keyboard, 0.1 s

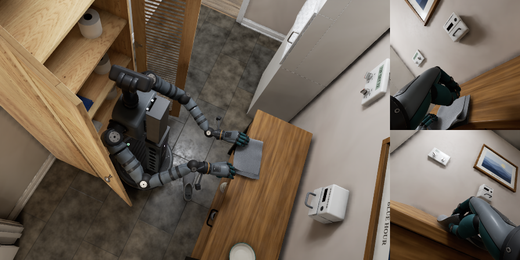R 515 1562 595, 90 39 -19, 36 -91 -20, 10, tips 15 34 124, 21 60 125, 4 60 125, -12 57 122, -28 56 109. L 385 1454 344, 69 72 -6, -72 69 6, 0, tips 15 -42 123, 22 -52 126, 4 -50 125, -13 -51 122, -28 -52 109. Camera 2402, 12 92 38, 99 -13 0

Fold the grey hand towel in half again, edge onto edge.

R> d2 r10 s3 i4 l1 x10
